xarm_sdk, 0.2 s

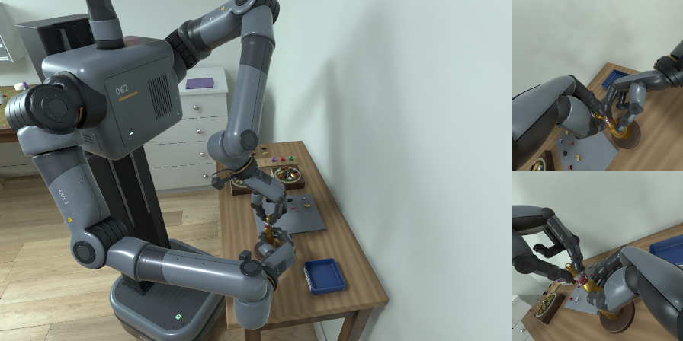R 501 -26 838, -66 70 -26, 73 69 0, 16, tips 17 29 123, 25 61 124, 6 62 125, -13 41 58. L 493 -22 897, 0 0 -100, -97 -26 0, 4, tips 15 -35 123, 24 -56 125, 6 -56 125, -13 -40 64. Base. Camera 709 -512 1441, -37 72 -59, 89 45 0
right.set_servo_cartesian([501.2, -25.5, 837.7, -179.5, -75.1, 132.8])
right.set_gripper_position(140)
right.move_thumb(16.9, 29.4, 123.3)
right.move_index(24.8, 61.2, 124.5)
right.move_middle(5.6, 62.2, 124.6)
right.move_ring(-13.4, 40.9, 57.7)
left.set_servo_cartesian([492.9, -21.8, 896.6, -179.8, -0.3, -74.9])
left.set_gripper_position(38)
left.move_thumb(15.4, -35.4, 123.5)
left.move_index(24.3, -56.1, 125.1)
left.move_middle(5.6, -56.2, 124.5)
left.move_ring(-13.2, -40.4, 63.8)
base.move(0.0, 0.0, 0.0)

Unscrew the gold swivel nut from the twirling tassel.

right.set_servo_cartesian([500.9, -26.2, 837.6, -180.0, -75.2, 133.3])
right.set_gripper_position(11)
right.move_thumb(20.1, 61.4, 110.3)
right.move_index(23.7, 46.7, 119.0)
right.move_middle(5.6, 45.1, 116.5)
right.move_ring(-13.3, 41.2, 57.5)
left.set_servo_cartesian([492.6, -23.2, 897.5, -179.8, -0.2, -52.4])
left.set_gripper_position(0)
left.move_thumb(21.4, -64.4, 110.5)
left.move_index(23.3, -40.1, 118.1)
left.move_middle(5.6, -43.2, 117.5)
left.move_ring(-13.2, -40.4, 60.8)
